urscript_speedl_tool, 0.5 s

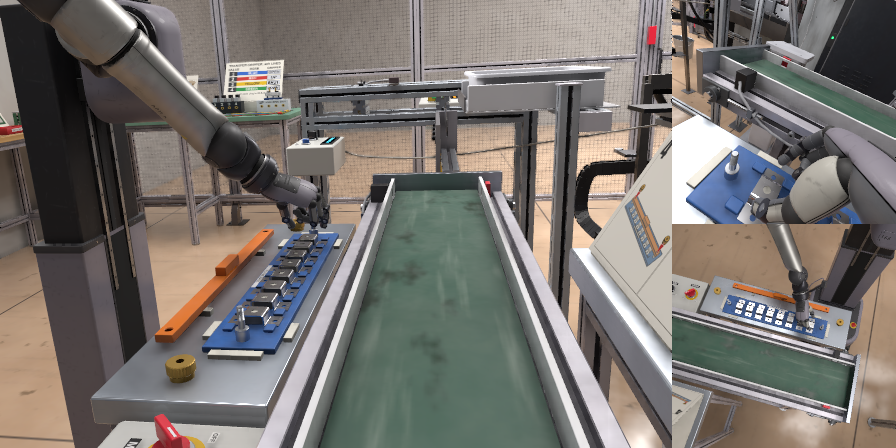R -62 252 939, 9 88 47, 99 0 -17, 27, tips 13 12 104, 13 66 106, 5 37 62, -8 34 55. Base. Camera 1138, -1 26 96, 100 5 0

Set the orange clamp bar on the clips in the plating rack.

speedl(in_tool([0.026, 0.000, -0.053, 0.00, 0.00, 0.00]), a=5)
rq_move(169)
set_thumb([0.000, 0.000, 0.000])
set_index([0.000, 0.000, 0.000])
set_middle([0.000, 0.000, 0.000])
set_ring([0.000, 0.000, 0.000])
set_base([0.000, 0.000, 0.000])
